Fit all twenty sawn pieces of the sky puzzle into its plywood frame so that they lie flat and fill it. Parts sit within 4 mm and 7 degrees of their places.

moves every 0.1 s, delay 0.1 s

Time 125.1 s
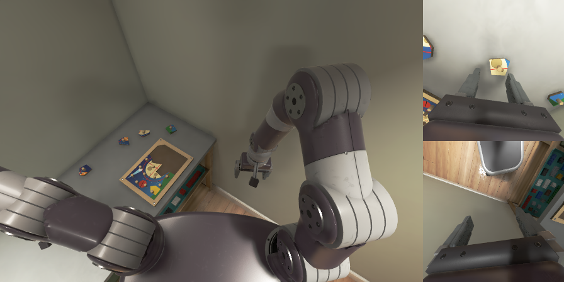C556 R536669327500600500400500506094e541547303 L371696289501600500400501499057e386570285

L495505496
hold
hold
L501499499
hold
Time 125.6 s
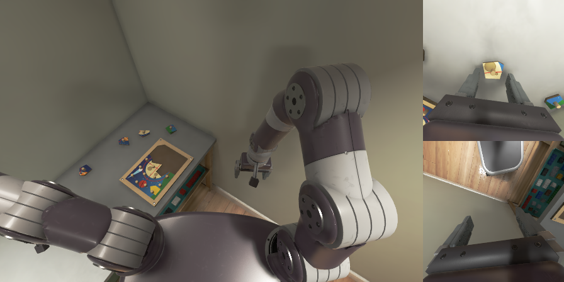C556 R536669327500600500400500506094e541547303 L368698287500600500400500500057e384573283

L501500499500500500491
L501502500
L501504500500500501485
L501505500
L501505499500500500490
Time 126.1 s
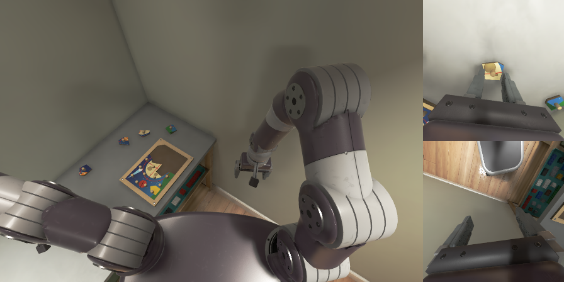C556 R536669327500600500400500506094e541547303 L368700287500600500400500500039e383574283

L501504499
L501504499
L501505500
L501505500
L501503499
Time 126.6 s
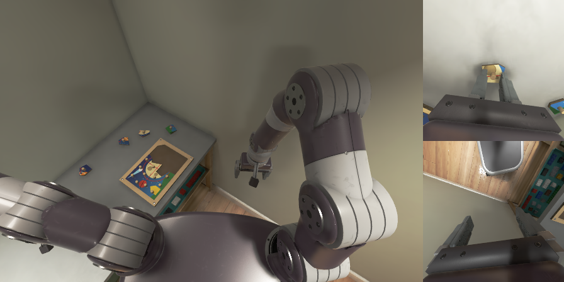C556 R536669327500600500400500506094e541547303 L368703287500600500400500500029e382577283

hold
hold
L501499500500500500471
hold
hold
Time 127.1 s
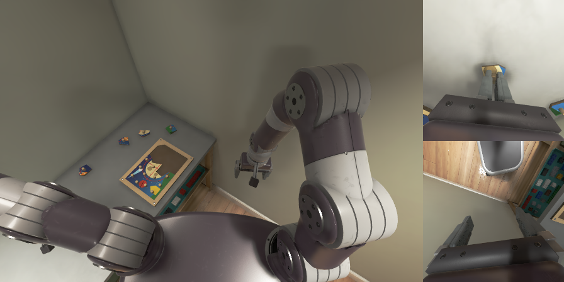C556 R536669327500600500400500506094e541547303 L368703287500600500400500500011e382578283

hold
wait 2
L501496500
L502491501500498500500
L508483506500493500500
L516477512500487500500
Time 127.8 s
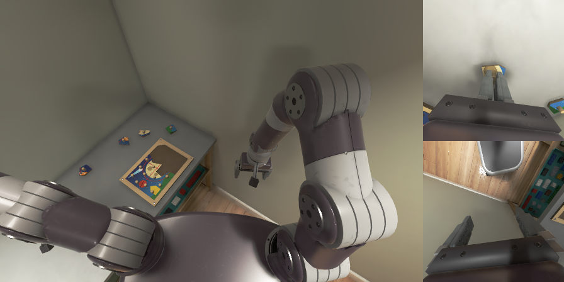C556 R536669327500600500400500506094e541547303 L369701288500600500400500497011e383576284

L528477522500478500500
L538482530500468500500
L544488536500463499500
L546491538500460499500
L546492539500459499500
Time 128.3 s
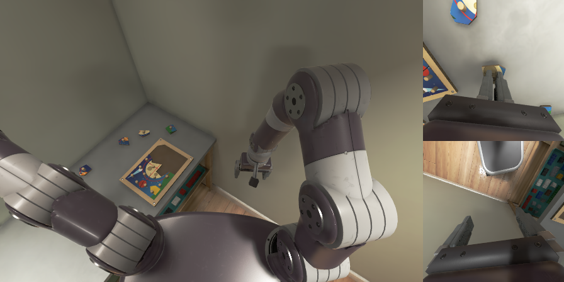C556 R536669327500600500400500506094e540547303 L387692302499600500415499447011e393566296

L547492541501458499500e537493538
L549494542502457499500e541495538
L550495544502454499500e546497538
L550500543501455500500e547501536
L549504541501457500500e546507532
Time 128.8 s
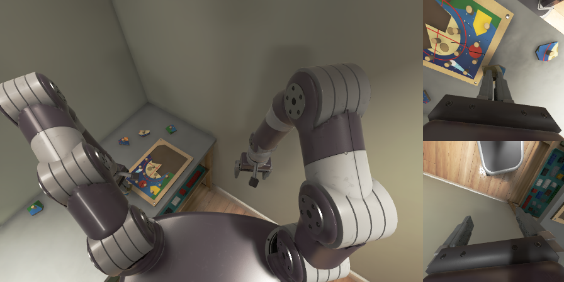C556 R536670327500600500400500506094e540547303 L416691326499600499487499401011e419564322

L548505542501458499500e546507527
L546504541501459499500
L540502538501463499500
L534502533501469500500
L525505525500478500500
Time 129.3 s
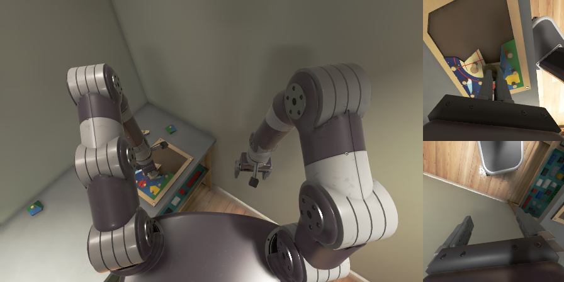C556 R536669326500600500400500506094e540546302 L437694343500600500550500413011e437567332

L516509518500485501500
L509508510500491501500
L504506504
hold
hold
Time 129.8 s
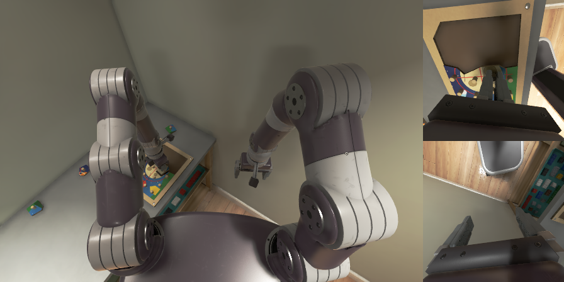C556 R536669326500600500400500506094e540546302 L443698349500600500566500425011e445572336

hold
hold
L501500499
L501501499
L500501499
hold
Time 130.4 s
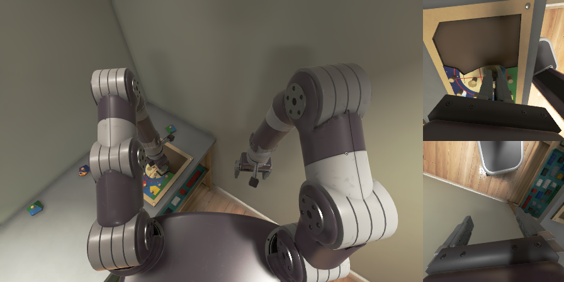C556 R536669326500600500400500506094e540546302 L443698349500600500566500425011e445572336

L500500499
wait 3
L500500499
L500501498500499500500
L500502498
L500502499
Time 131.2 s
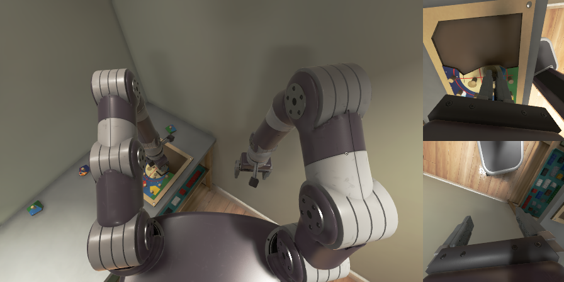C556 R536669326500600500400500506094e540546302 L443699349500600500566500425011e445573337

L500502500
L500502499
L499501498
L499501498
L499502497
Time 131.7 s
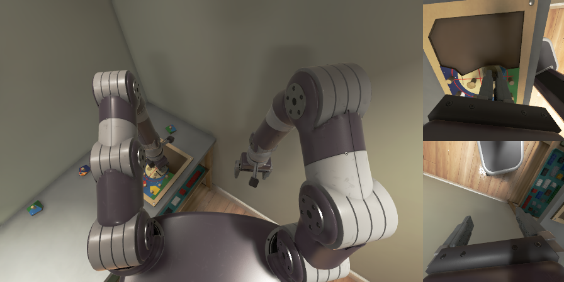C556 R536669326500600500400500506094e540546302 L443701349500600500567500425011e444574337

L499502497
L499501498
L500502499
L500502499
L500502499
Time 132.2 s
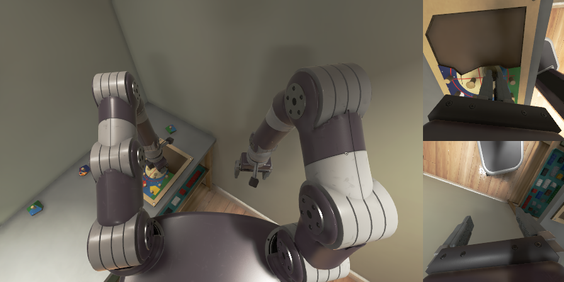C556 R536669326500600500400500506094e540546302 L442702348500600500567500425011e444576338

hold
hold
L500499499500500500515
L500499499500500500510
hold
